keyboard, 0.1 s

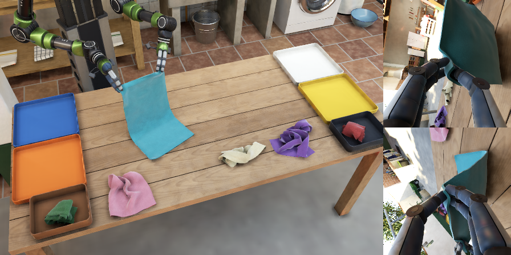R -335 1096 1237, 55 64 -53, -30 75 60, 0, tips 0 -7 147, 12 6 148, -12 5 148. L -160 1099 1374, -7 32 -95, -25 91 33, 0, tips 0 8 147, 12 -4 148, -12 -6 148. Base. Camera 1393, 0 74 67, 100 0 0

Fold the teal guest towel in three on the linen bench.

-
